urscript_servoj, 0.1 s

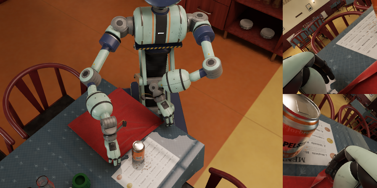R joints 64 36 -57 64 52 -63 12, 719 -306 20, -5 -10 -99, 98 18 -7, 31, tips 15 24 124, 24 69 125, 6 69 126, -10 40 66. L joints 89 5 -111 99 49 -98 130, 521 -16 19, 13 6 -99, -86 -50 -14, 30, tips 15 -24 125, 24 -70 126, 7 -70 125, -10 -40 66. Torso joints 293. Camera 1411 -251 1384, -63 7 -78, 10 99 1
servoj([1.1124, 0.6205, -1.0017, 1.1207, 0.9037, -1.0913, 0.2044]) # right
rq_move(174) # right
set_thumb([0.015, 0.024, 0.124]) # right
set_index([0.024, 0.069, 0.125]) # right
set_middle([0.006, 0.069, 0.126]) # right
set_ring([-0.010, 0.040, 0.066]) # right
servoj([1.5483, 0.0825, -1.9364, 1.7341, 0.8470, -1.7129, 2.2772]) # left
rq_move(174) # left
set_thumb([0.015, -0.024, 0.125]) # left
set_index([0.024, -0.070, 0.126]) # left
set_middle([0.007, -0.070, 0.125]) # left
set_ring([-0.010, -0.040, 0.066]) # left
set_torso([0.293])

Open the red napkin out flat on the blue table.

servoj([1.1131, 0.6188, -1.0018, 1.1173, 0.9045, -1.0911, 0.2027]) # right
rq_move(172) # right
set_middle([0.006, 0.070, 0.125]) # right
servoj([1.5452, 0.0816, -1.9404, 1.7314, 0.8443, -1.7115, 2.2779]) # left
rq_move(173) # left
set_middle([0.006, -0.069, 0.125]) # left
